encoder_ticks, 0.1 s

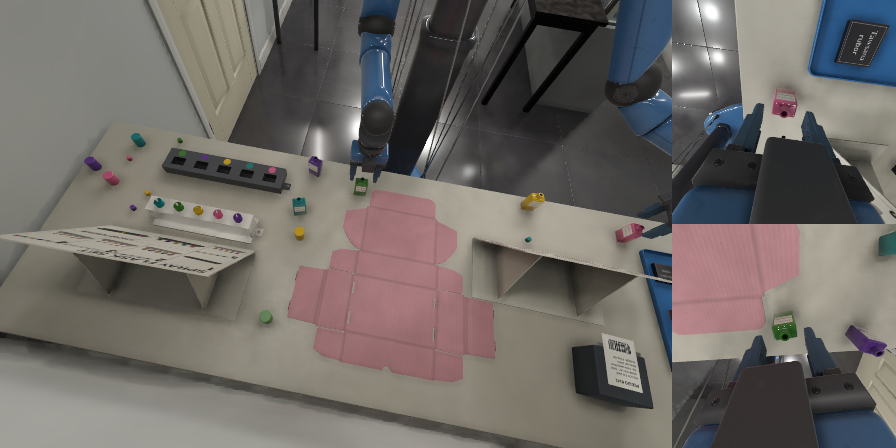R joints -8 -12 106 0 -95 2, 359 -175 93, -1 0 -100, 12 -99 0, 56. L joints 59 26 59 0 -85 28, 340 646 91, 0 0 -100, 100 -6 0, 56. Torso joints 845. Base. Camera 892 -200 827, -44 -3 -90, -19 98 6
1954,1917,3258,2048,965,2067,56,2717,2340,2725,2048,1077,2366,56,845,0,0,2048

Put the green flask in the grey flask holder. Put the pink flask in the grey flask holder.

1956,1922,3203,2048,1016,2069,56,2716,2358,2644,2048,1139,2376,56,845,0,0,2048
